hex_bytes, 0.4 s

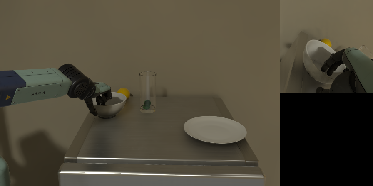R -150 388 955, 11 93 34, 29 -36 89, 33, tips 15 23 124, 24 70 125, 6 71 125, -10 40 66, -22 39 60. Camera 449, 0 33 94, 100 1 0

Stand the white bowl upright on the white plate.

8077FD87A800800800A8D800800800800800800800800800800800800800800800
